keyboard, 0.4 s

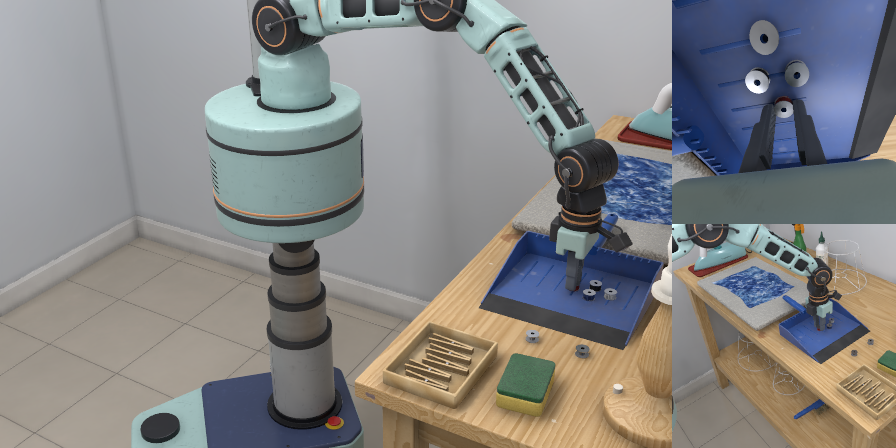R 379 772 1228, 0 100 0, -53 0 -85, 19. Camera 776, -2 46 89, 100 4 0

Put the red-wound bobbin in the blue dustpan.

> z13
